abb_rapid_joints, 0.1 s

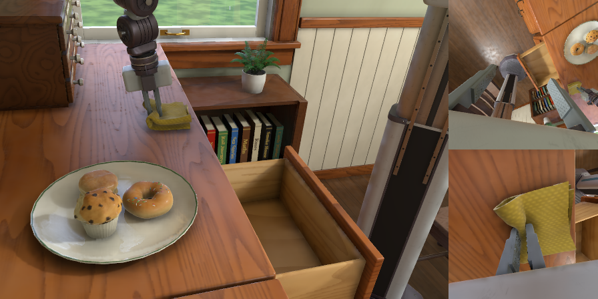R joints 48 73 -80 56 -65 11 31, 308 -618 908, -10 11 -99, -66 74 15, 13. L joints 133 -9 -116 69 -77 51 163, 513 -47 1353, 0 0 -100, 0 -100 0, 104. Torso joints 908. Camera 1045 -46 1369, -77 -39 -51, -48 87 6
T_ROB_R: MoveAbsJ [47.7,73.2,-79.8,56.2,-65.5,11.2,31.1], vmax, fine, tool0;
T_ROB_R: g_MoveTo 12.8;
T_ROB_L: MoveAbsJ [133.1,-8.5,-116.1,68.5,-77.3,51.2,162.7], vmax, fine, tool0;
T_ROB_L: g_MoveTo 104.0;
Set_torso [907.6];

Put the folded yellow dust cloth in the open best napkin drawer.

T_ROB_R: MoveAbsJ [47.7,73.0,-79.9,55.7,-65.5,11.5,30.9], vmax, fine, tool0;
T_ROB_R: g_MoveTo 6.6;
T_ROB_L: MoveAbsJ [133.1,-8.6,-116.2,68.3,-77.3,51.3,162.6], vmax, fine, tool0;
